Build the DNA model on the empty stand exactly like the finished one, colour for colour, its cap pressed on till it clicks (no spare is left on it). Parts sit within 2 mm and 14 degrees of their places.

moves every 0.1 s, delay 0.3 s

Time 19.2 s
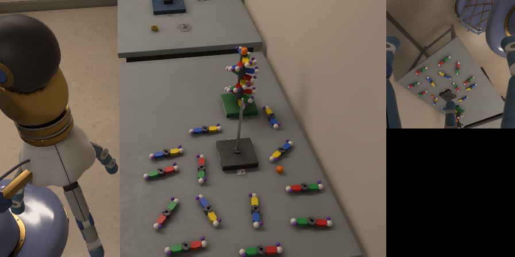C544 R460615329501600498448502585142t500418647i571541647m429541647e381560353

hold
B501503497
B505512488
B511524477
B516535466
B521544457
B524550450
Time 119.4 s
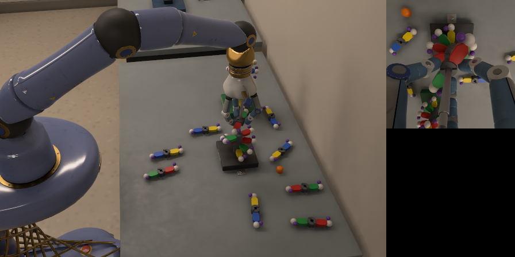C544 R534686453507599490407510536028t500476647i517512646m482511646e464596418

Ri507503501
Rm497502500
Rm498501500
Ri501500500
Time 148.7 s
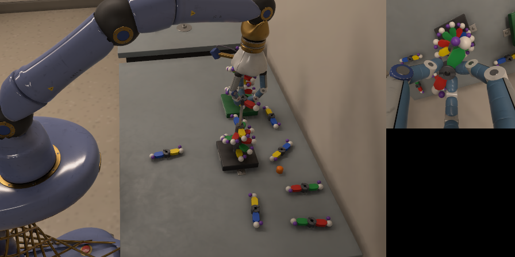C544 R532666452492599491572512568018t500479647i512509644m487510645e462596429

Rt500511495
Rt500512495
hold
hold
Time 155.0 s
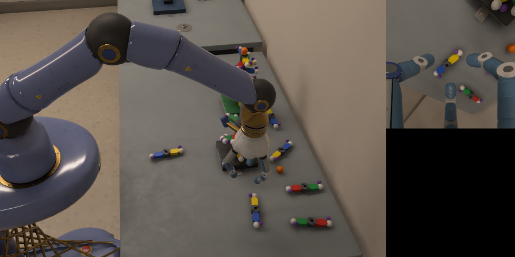C544 R534696410497600500598503519052t500466646i530517646m471517647e462594409

R507527488499508499500
R504526494500504499500
R502524499
R500520501
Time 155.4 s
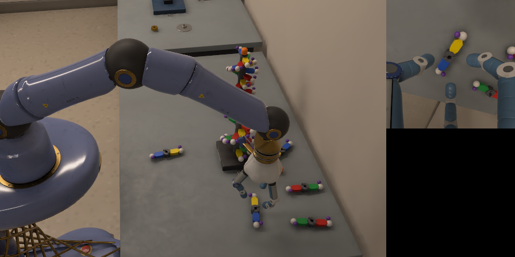C544 R540707401497600500600503498052t500466646i530517646m471517647e469606406

R500517501
R500512500
R500509500
R500504500
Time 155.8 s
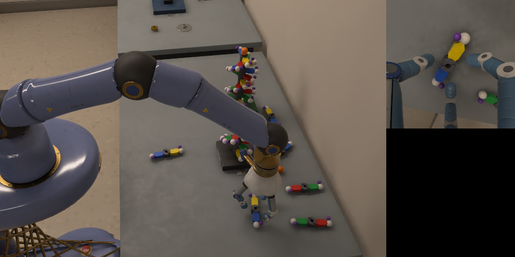C544 R541717401497600501600503496052t500466646i530517646m471517647e472612405

R500501500
hold
hold
Rt500502500i498499500m502498500
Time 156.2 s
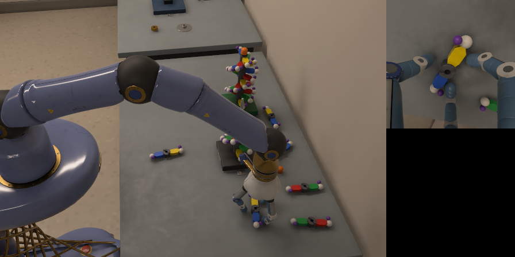C544 R541720401497600500600503496052t500466646i530517646m471517647e473615405

Rt500505500i496498500m504497500
Ri496498500m504497500
Rt500505500i496498500m504498500
Rt500505500i496498500m504498500
Rt500505500i496498500m504498500
Rt500505500i496498500m504498500
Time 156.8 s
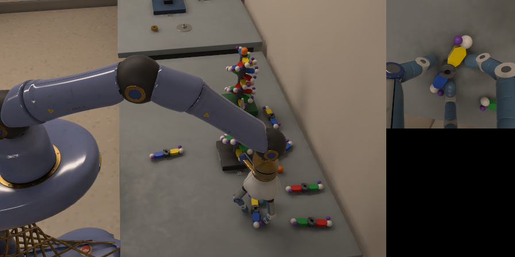C544 R541720401497600500600503496045t500470646i527515646m474515647e473615405

Rt500505500i496498500m504498500
Rt500505500i496498500m504498500
Rt500499500i496497500m504497500
Rt500499500i496497500m500499500
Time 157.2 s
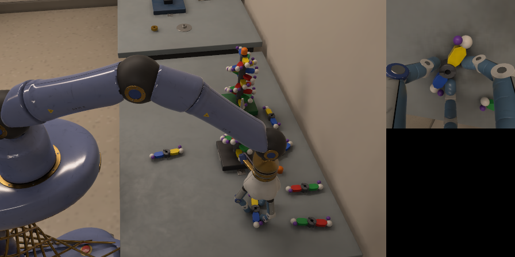C544 R541720401497600500600503496034t500476646i522513646m478513647e473615405

Ri495497500
Ri495497500
Rt500503499i498498499m503498499
Rt500508497i494495496m509495496
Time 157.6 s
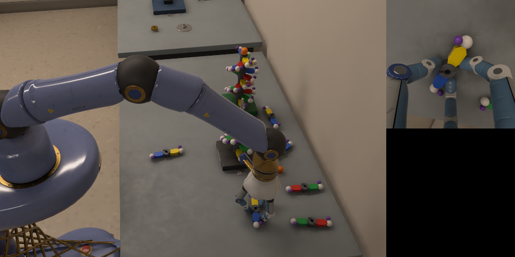C544 R541720401497600500600503496029t500476647i519511647m481511647e473615405

Rt500511496i489493493m514492494
Rt500512495i488492493m514491493
Rm509493496
Rt500512495i493492496m506494497
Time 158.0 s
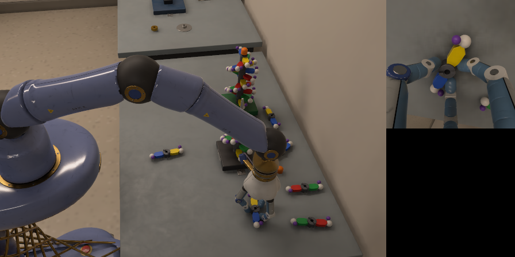C544 R541720401497600500600503496025t500477647i515510646m482511646e473615405

hold
R500498500
R500496500t500510496i495493496m504494497
R500493500t500509497i497494498m502495499
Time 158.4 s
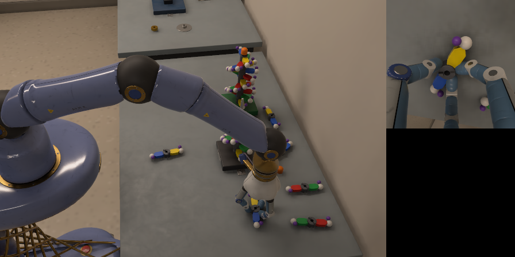C544 R541720401497600500600503496017t500478646i511509644m488509645e473615405

R500492500
R500491501m502495498
R499492501i497493497
R499492501
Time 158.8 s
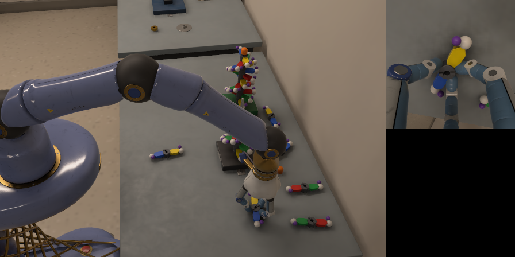C544 R541719401498600500600502496018t500478646i511508645m488509645e473614405

R499493501
hold
R500499500
hold
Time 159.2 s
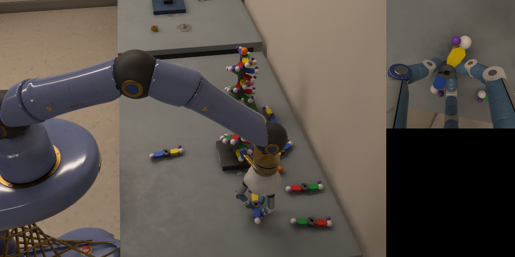C544 R541715401498600500600502496018t500478647i511508645m488509645e472611405

hold
R499495501500499500500
R499490502500497500500t500510496i498493498m501495499
R499484502499495500500
R500479503499493500500
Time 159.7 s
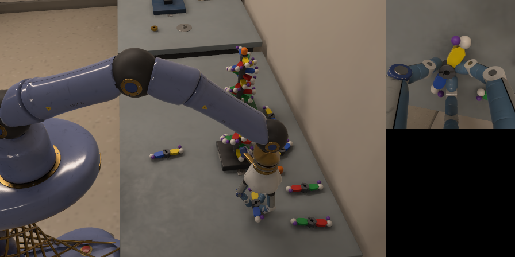C544 R541714401497600500600503496018t500478647i511508645m488509645e472611406

R498475506500490500500
R497471509500487500500
R496469510499485501500
R497468512499483501500
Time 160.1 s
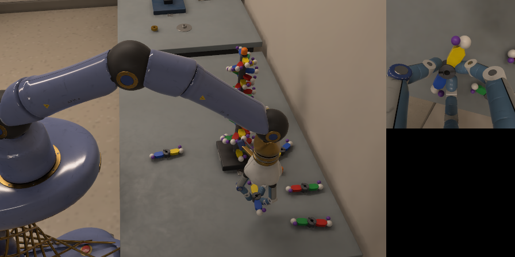C544 R541707402498600499600502505018t500478647i512508645m488509645e470607406

R498468513499483501500t500512495i496491496
R498469513499483501500t500513494i495490495m503494497
R498471515499483501500t500512494i497491496m501494498
R497473515499483500500t500510496i498493498m500495499
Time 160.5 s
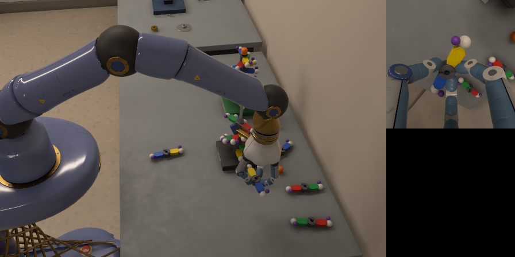C544 R539693407498600498596503528018t500478647i512508645m488509645e466600407

R497474516499482501500t500509496
R496475517499482501500t500510496
R497476518499483501500
R496477518499483501500
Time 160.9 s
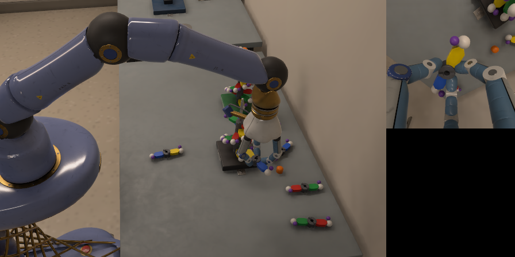C544 R539681412498600496586504552018t500478646i512507645m487509645e462594410

R497477519499483501500
R498478519499483501500
R498479519499483501500
R498479520499483501500t500511495m499495499
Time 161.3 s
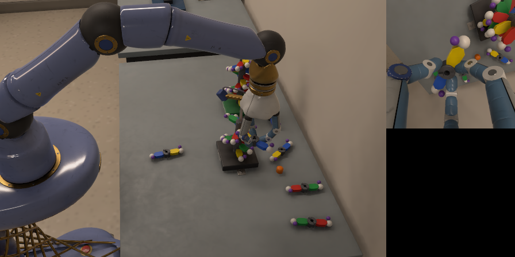C544 R537671420499600494569506572018t500478646i512507645m487509645e460591412

R497481521499483502500
R496484524499484502500
R496489526499485501500
R495493528499486501500
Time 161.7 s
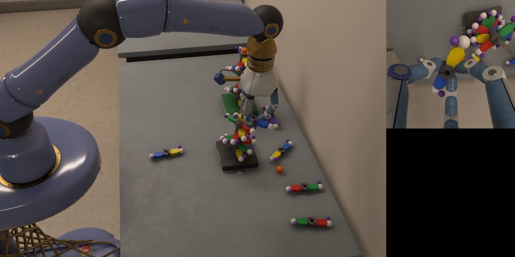C544 R537661428499600492548508587018t500478646i512507645m487509645e458589415

R496497527500488501500
R496500525500491501500
R496501522500493501500
R496502519500495500500
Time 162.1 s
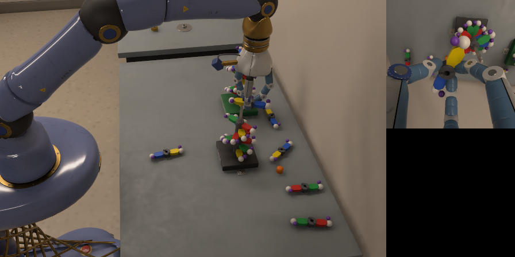C544 R535657440499599490528510596018t500478646i512507645m487509645e458589420

R496504516500497500500
R497504512
R498504508
R499504504
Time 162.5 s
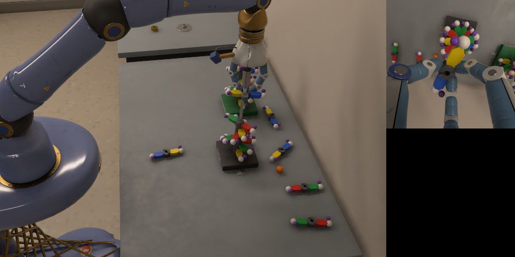C544 R534658449499599490518510598018t500478646i512507645m487509645e458590424

hold
R500501500
hold
hold
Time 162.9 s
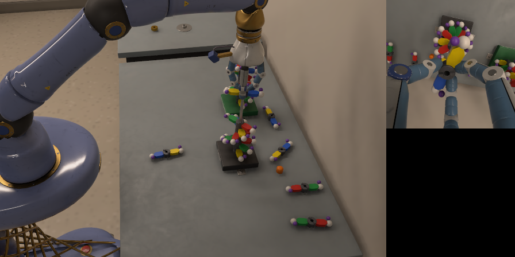C544 R533660452499599490518510598018t500478646i512507645m487509645e459591426

R500501500
R500502500501501499500
R499504500502502499500
R499505500
R500505500
R500505500
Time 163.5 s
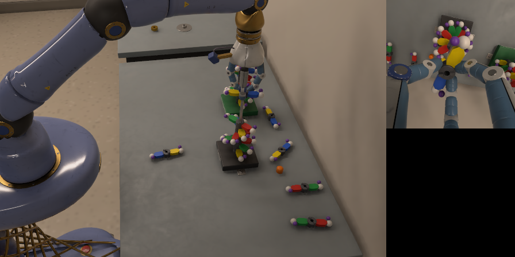C544 R533661452500600490519510598018t500478646i512507645m487509645e458591426

R499505500
R500506500
R500506500
R500505500
